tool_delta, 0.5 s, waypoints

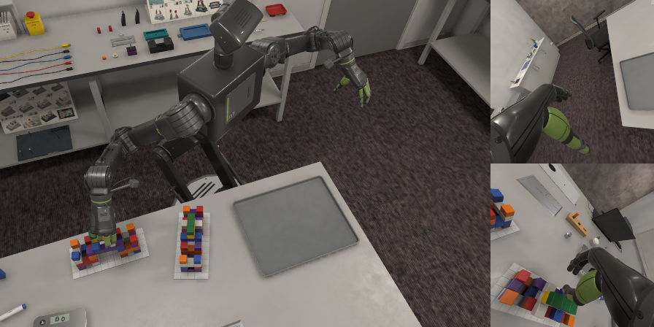R -381 1262 609, -19 98 0, 28 6 -96, 28, tips 16 26 123, 23 70 125, 6 70 124, -10 40 65, -21 39 59. L 465 1102 1138, 0 100 0, -79 0 61, 96, tips 15 12 123, 21 -106 124, 4 -106 125, -13 -107 122, -28 -104 102. Base. Camera 1469, 5 81 59, 100 -6 0

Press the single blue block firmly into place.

R388495529497516511504t500496501i501501501m500501501r500500502l500500501 L501500500500500500500 B500501500
